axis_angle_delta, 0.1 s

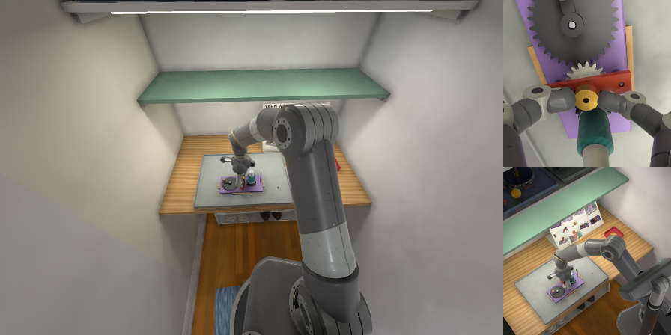R 547 316 61, 0 0 -100, 100 -2 0, 21, tips 0 -24 157, 30 110 168, 0 20 159, -30 109 168. Base. Camera 17 170 786, 65 12 -75, 18 -98 0

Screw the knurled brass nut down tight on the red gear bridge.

position: 0.0 0.0 0.0; rotation: 0.00 0.00 -1.00 24.0; gripper: 0.6; thumb: 0.0 0.3 -0.1; index: 0.0 -0.4 0.2; middle: 0.0 -0.5 -0.1; ring: 0.0 -0.4 0.2
base: 0.0 0.0 0.0
